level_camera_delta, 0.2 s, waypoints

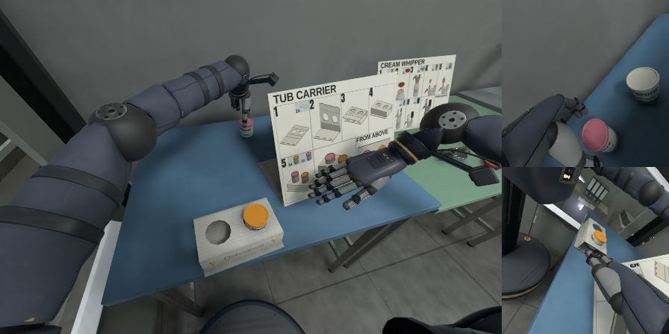R 249 366 250, -2 100 0, -99 -2 -14, 30, tips 55 104 74, 27 144 97, 4 153 102, -18 145 98, -40 123 85. L -21 349 610, 0 100 0, -3 0 -100, 75, tips 15 -2 125, 23 -91 126, 6 -92 126, -10 -40 66, -22 -39 60. Base. Camera 438, 0 71 70, 100 0 0

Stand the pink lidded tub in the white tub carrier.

R500500500500500500499i500500500m500500500r500500500 L502517501500500500501t500500500i500500500m500500500r500500500l500500500
